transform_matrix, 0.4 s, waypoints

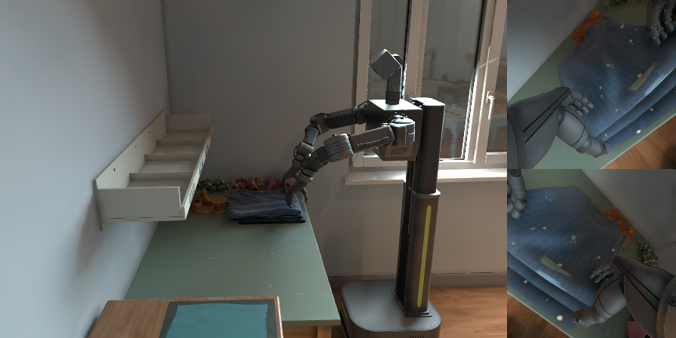R 484 -108 85, -21 0 -98, 98 0 -21, 60, tips 13 3 104, 18 75 106, 3 76 105, -11 76 102, -23 77 91. L 474 73 85, -21 0 -98, -98 0 21, 60, tips 13 -3 105, 18 -76 105, 4 -75 105, -10 -77 102, -23 -77 91. Base. Camera 672 1969 867, 0 -95 -31, -100 1 -2
right matrix: -0.001 0.978 -0.207 0.484 1.000 0.002 0.004 -0.108 0.004 -0.207 -0.978 0.085; gripper: 0.060; thumb: 0.013 0.003 0.104; index: 0.018 0.075 0.106; middle: 0.003 0.076 0.105; ring: -0.011 0.076 0.102; little: -0.023 0.077 0.091
left matrix: 0.001 -0.978 -0.207 0.474 -1.000 0.000 -0.002 0.073 0.002 0.207 -0.978 0.085; gripper: 0.060; thumb: 0.013 -0.003 0.105; index: 0.018 -0.076 0.105; middle: 0.004 -0.075 0.105; ring: -0.010 -0.077 0.102; little: -0.023 -0.077 0.091
base: 0.000 0.000 0.000

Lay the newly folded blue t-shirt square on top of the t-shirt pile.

right matrix: -0.010 0.978 -0.207 0.484 1.000 0.011 0.002 -0.108 0.004 -0.207 -0.978 0.067; index: 0.017 0.076 0.106
left matrix: 0.009 -0.978 -0.208 0.474 -1.000 -0.009 -0.003 0.073 0.001 0.208 -0.978 0.067; thumb: 0.013 -0.002 0.105; index: 0.017 -0.076 0.106; middle: 0.003 -0.076 0.105; ring: -0.010 -0.076 0.102; little: -0.023 -0.078 0.091
